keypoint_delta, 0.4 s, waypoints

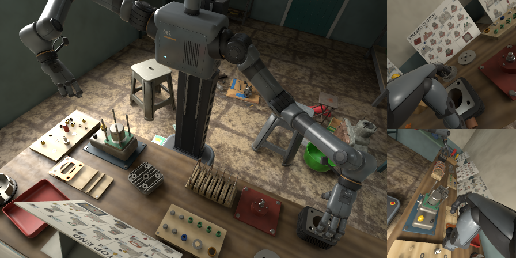R -414 588 702, 1 100 0, 72 0 -70, 21, tips 17 20 108, 26 73 109, 6 44 75, -13 40 67. L 515 736 331, 1 100 0, 42 0 91, 96, tips 17 29 114, 31 -121 113, 6 -122 115, -20 -122 111. Base. Camera 832, 7 72 69, 100 -9 0

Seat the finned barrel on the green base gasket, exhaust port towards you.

R500500500497500503503500497t500500499i500500500m500501499r500500499 L502554494497499502500500500t500500500i500500500m500500500r500499500 B500500500
